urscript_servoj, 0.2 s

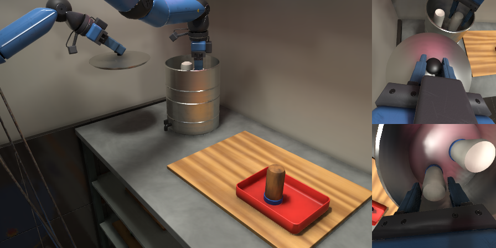R joints 2 47 38 0 -85 59, 684 -241 219, 0 -1 -100, 88 48 0, 57. L joints -25 -1 116 8 -66 -10, 524 -20 323, 63 -43 -64, -57 -82 0, 33. Torso joints 845. Base. Camera -343 -816 614, 76 47 -45, 52 -86 -2
servoj([0.0405, 0.8211, 0.6579, -0.0051, -1.4754, 1.0318]) # right
rq_move(100) # right
servoj([-0.4308, -0.0222, 2.0307, 0.1435, -1.1453, -0.1758]) # left
rq_move(166) # left
set_torso([0.845])
set_base([0.000, 0.000, 0.0000])

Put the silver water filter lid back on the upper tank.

servoj([0.0405, 0.8024, 0.7713, -0.0051, -1.5708, 1.0316]) # right
servoj([-0.4308, -0.0230, 2.0325, 0.1434, -1.1450, -0.1757]) # left
rq_move(252) # left
set_base([0.000, 0.000, -0.0002])
